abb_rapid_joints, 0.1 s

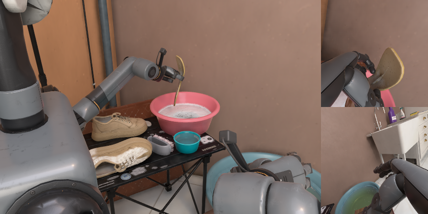R joints 6 50 5 142 -130 61 -98, 465 -86 763, 32 78 -54, 94 -32 10, 96, tips 17 -13 122, 29 106 123, 6 107 125, -18 107 121. L joints 10 51 29 82 -148 51 -92, 640 621 709, 88 -15 -45, -11 -99 12, 22, tips 17 -20 108, 26 -72 109, 6 -44 73, -13 -40 65. Torso joints 300. Camera 86 -448 1124, 35 84 -42, 92 -40 -3
T_ROB_R: MoveAbsJ [5.5,50.0,5.1,141.6,-130.1,61.1,-98.4], vmax, fine, tool0;
T_ROB_R: g_MoveTo 96.0;
T_ROB_R: Set_thumb [16.9,-12.6,122.0];
T_ROB_R: Set_index [29.1,105.9,123.5];
T_ROB_R: Set_middle [5.6,106.9,124.6];
T_ROB_R: Set_ring [-18.0,106.8,121.1];
T_ROB_L: MoveAbsJ [9.7,50.7,29.0,82.2,-148.3,50.9,-91.9], vmax, fine, tool0;
T_ROB_L: g_MoveTo 21.6;
T_ROB_L: Set_thumb [17.5,-19.9,108.0];
T_ROB_L: Set_index [26.3,-72.2,109.0];
T_ROB_L: Set_middle [5.6,-43.7,73.1];
T_ROB_L: Set_ring [-13.1,-40.1,65.2];
Set_torso [300.1];

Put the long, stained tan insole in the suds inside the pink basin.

T_ROB_L: MoveAbsJ [9.7,48.5,26.7,78.6,-149.9,45.4,-91.8], vmax, fine, tool0;
T_ROB_L: g_MoveTo 19.9;
T_ROB_L: Set_thumb [17.2,-21.1,107.4];
T_ROB_L: Set_index [26.3,-71.0,108.7];
T_ROB_L: Set_middle [5.6,-43.7,73.2];
T_ROB_L: Set_ring [-13.2,-40.2,64.7];
